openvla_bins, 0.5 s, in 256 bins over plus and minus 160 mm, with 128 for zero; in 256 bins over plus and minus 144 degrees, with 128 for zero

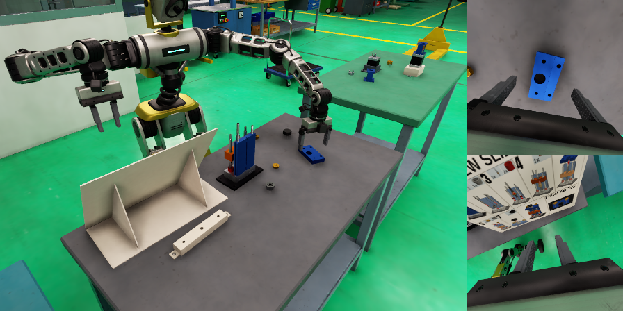R -367 -90 887, 8 89 45, -81 32 -49, 40. L 331 -45 1249, 0 84 54, 94 -19 30, 110. Base. Camera 703, 0 -84 -55

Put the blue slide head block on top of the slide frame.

128 128 128 128 128 128 92 127 129 127 128 128 128 255 128 128 128
